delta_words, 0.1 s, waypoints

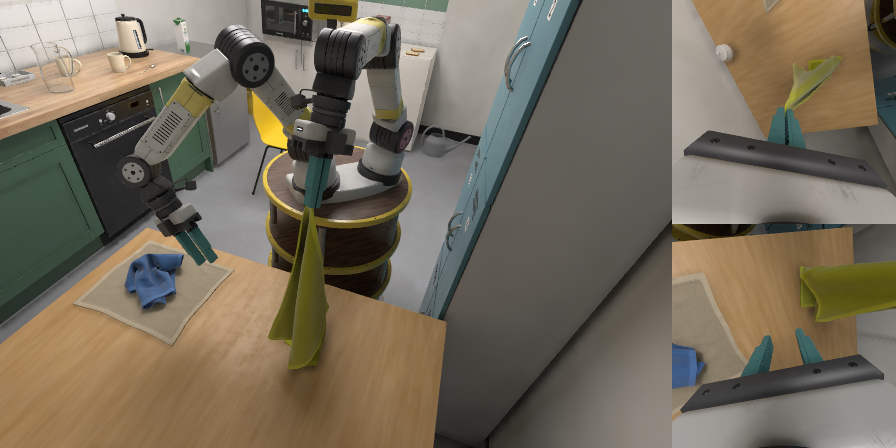R -285 658 654, 51 83 -23, 76 -56 -33, 40. L -15 391 561, -13 93 -34, 79 30 53, 2. Camera 873, 5 62 78, 100 -8 0

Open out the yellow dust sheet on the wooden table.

L right 1 tipleft 1 close 2
